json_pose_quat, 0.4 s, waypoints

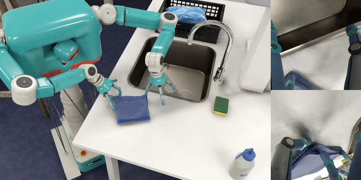R 331 182 924, 25 51 -82, 37 73 57, 26, tips 0 -20 123, 96 0 108, 0 19 123, -96 0 109. L 416 391 936, 11 15 -98, 32 93 18, 126, tips 0 73 123, 90 0 114, 0 -73 123, -95 0 110. Camera 1139 -107 1923, -60 29 -75, 45 90 0
{"right": {"position": [0.331, 0.182, 0.924], "rotation": [0.064, 0.222, 0.928, 0.292], "gripper": 0.026, "thumb": [0.000, -0.020, 0.123], "index": [0.096, 0.000, 0.108], "middle": [0.000, 0.019, 0.123], "ring": [-0.096, 0.000, 0.109]}, "left": {"position": [0.416, 0.391, 0.936], "rotation": [0.043, 0.166, 0.982, 0.083], "gripper": 0.126, "thumb": [0.000, 0.073, 0.123], "index": [0.090, 0.000, 0.114], "middle": [0.000, -0.073, 0.123], "ring": [-0.095, 0.000, 0.110]}}

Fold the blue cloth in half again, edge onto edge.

{"right": {"position": [0.336, 0.191, 0.923], "thumb": [0.000, -0.019, 0.123], "middle": [0.000, 0.020, 0.123]}, "left": {"position": [0.416, 0.388, 0.929], "index": [0.094, 0.000, 0.110], "ring": [-0.097, 0.000, 0.108]}}
